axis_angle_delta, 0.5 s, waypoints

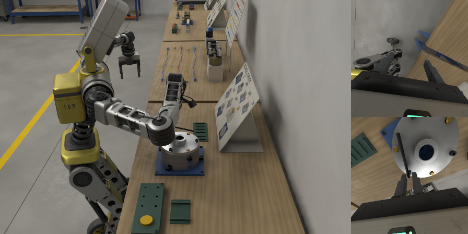R 336 -185 137, -7 4 -100, -49 -87 0, 16. L 234 358 165, 0 0 -100, 100 -7 0, 80. Base. Camera 51 -1472 912, 20 85 -48, 97 -24 -2

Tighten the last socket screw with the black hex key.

right position: 0.0 0.1 0.1; rotation: -0.31 -0.92 0.22 2.1; gripper: 0.0
left position: 0.0 0.0 0.0
base: 0.0 0.0 0.0
